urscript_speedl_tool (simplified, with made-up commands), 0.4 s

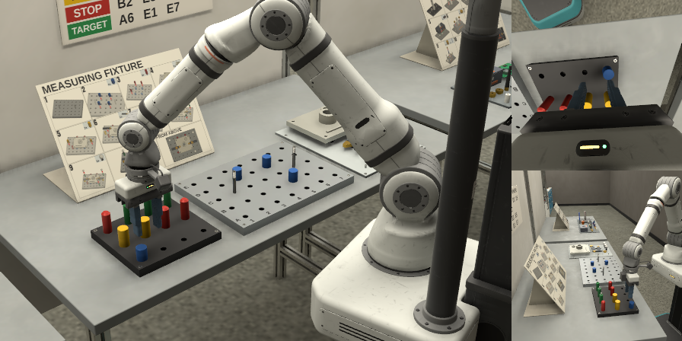R -233 861 1329, 0 100 0, -75 0 -66, 39. Camera 949, 0 48 88, 100 0 0

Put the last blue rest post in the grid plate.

speedl(in_tool([0.016, 0.047, 0.026, 0.00, 0.00, 0.00]), a=5)
rq_move(165)
